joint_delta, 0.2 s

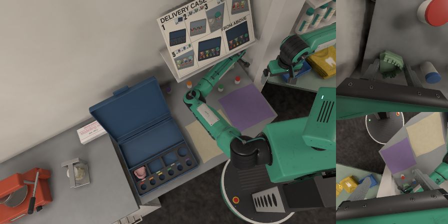R joints 109 7 -63 108 -61 110 -69, 344 46 420, 0 0 -100, 0 100 0, 110. L joints 65 24 -70 82 53 -93 83, 693 131 22, 19 11 -98, -51 86 -1, 61. Torso joints 656. Base. Camera -110 453 1365, 39 7 -92, -15 -98 -14

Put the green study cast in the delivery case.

L501511481549440505535493
